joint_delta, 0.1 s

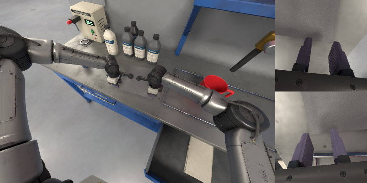R joints 83 11 -91 85 84 -87 -18, 530 31 925, 0 0 -100, 100 4 0, 33. L joints -64 139 41 103 104 -56 -38, 519 273 926, 0 0 -100, -100 -4 0, 33. Torso joints 305. Base. Head 20 59. Camera 224 22 1439, 48 17 -86, 33 -94 0

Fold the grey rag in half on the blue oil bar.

R483490491493483513505500 L479511493502482524524500
